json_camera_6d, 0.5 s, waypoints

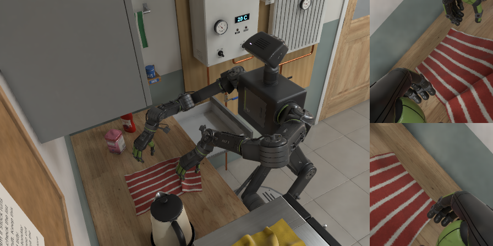R -188 169 1428, 9 78 62, -74 47 -49, 47, tips 15 16 124, 21 78 125, 4 77 125, -13 78 122, -27 80 110. L 20 220 1287, 7 78 62, 98 -17 9, 47, tips 15 -16 124, 21 -78 125, 4 -78 125, -13 -78 121, -28 -80 109. Base. Camera 2002, -9 -78 -62
{"right": {"position": [-0.188, 0.169, 1.428], "rotation": [0.669, 0.412, -0.618, -0.738, 0.467, -0.488], "gripper": 0.047, "thumb": [0.015, 0.016, 0.124], "index": [0.021, 0.078, 0.125], "middle": [0.004, 0.077, 0.125], "ring": [-0.013, 0.078, 0.122], "little": [-0.027, 0.080, 0.110]}, "left": {"position": [0.020, 0.220, 1.287], "rotation": [-0.178, -0.600, 0.780, 0.981, -0.169, 0.095], "gripper": 0.047, "thumb": [0.015, -0.016, 0.124], "index": [0.021, -0.078, 0.125], "middle": [0.004, -0.078, 0.125], "ring": [-0.013, -0.078, 0.121], "little": [-0.028, -0.080, 0.109]}, "base": [0.000, 0.000, 0.000]}

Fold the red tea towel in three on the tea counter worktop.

{"right": {"position": [-0.188, 0.169, 1.428], "rotation": [0.669, 0.412, -0.618, -0.738, 0.467, -0.487], "gripper": 0.047, "thumb": [0.015, 0.015, 0.124], "index": [0.021, 0.078, 0.125], "middle": [0.004, 0.077, 0.125], "ring": [-0.013, 0.078, 0.122], "little": [-0.027, 0.080, 0.109]}, "left": {"position": [0.032, 0.216, 1.291], "rotation": [-0.179, -0.600, 0.780, 0.981, -0.171, 0.094], "gripper": 0.047, "thumb": [0.015, -0.016, 0.124], "index": [0.021, -0.078, 0.125], "middle": [0.004, -0.078, 0.125], "ring": [-0.013, -0.078, 0.122], "little": [-0.027, -0.081, 0.109]}, "base": [0.000, 0.000, 0.000]}
